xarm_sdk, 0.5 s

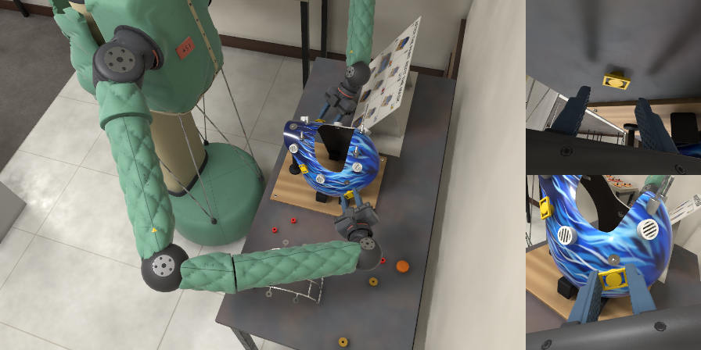R 742 -197 903, -47 85 -26, 68 53 50, 29. L 543 139 759, -32 -54 -78, 86 -51 0, 54. Base. Camera 880 -822 2044, -30 44 -85, 90 43 -10
right.set_servo_cartesian([742.2, -197.3, 902.5, 117.1, -55.7, -173.9])
right.set_gripper_position(224)
left.set_servo_cartesian([543.1, 139.2, 759.0, -179.9, 38.9, 59.4])
left.set_gripper_position(417)
base.move(0.0, 0.0, 0.0)

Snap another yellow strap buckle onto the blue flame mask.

right.set_servo_cartesian([739.8, -192.3, 900.9, 116.8, -56.0, -173.8])
right.set_gripper_position(3)
left.set_servo_cartesian([543.7, 139.5, 759.6, -179.9, 38.9, 59.4])
base.move(-0.1, 0.0, 0.0)
